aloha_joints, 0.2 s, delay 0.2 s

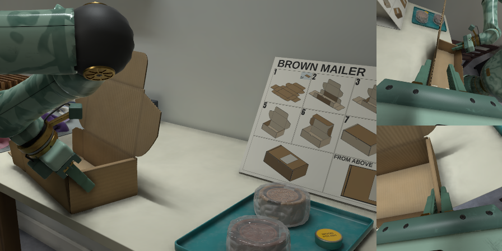R joints 105 22 -125 134 60 -95 148, 428 -76 837, 61 10 -79, 15 -99 0, 9. L joints 58 53 -28 95 146 -98 -15, 520 222 1015, 5 -86 -52, -98 -15 15, 38. Torso joints 256. Base. Camera 220 -890 1196, 46 84 -28, 88 -47 0
[1.004, 0.920, -0.493, 1.665, 2.544, -1.718, -0.257, 0.34, 1.836, 0.386, -2.181, 2.339, 1.042, -1.653, 2.578, 0.08, 0.256, 0.000, 0.000, 0.000]

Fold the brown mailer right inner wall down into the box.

[0.924, 1.093, -0.488, 1.901, 2.468, -1.698, -0.187, 0.34, 1.810, 0.412, -2.136, 2.294, 1.042, -1.629, 2.499, 0.00, 0.256, 0.000, 0.000, 0.000]
